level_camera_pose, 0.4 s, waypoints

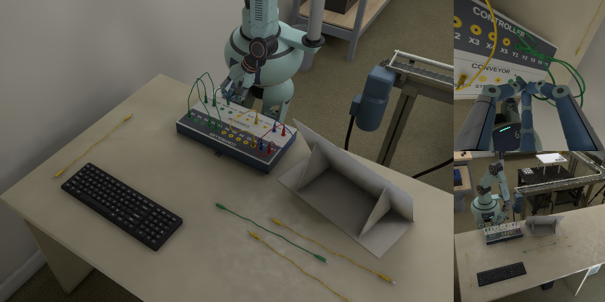R -1 967 1232, -46 88 13, -64 -43 63, 4, tips 0 -16 146, 6 -1 140, -8 -1 141. Base. Camera 1147, 0 71 70, 100 0 0
R500742558454588513436457563004t500500500i500500500m500500500 B500500500

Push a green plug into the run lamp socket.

R495753573444571542447430547008t500501499i484497489m517498490
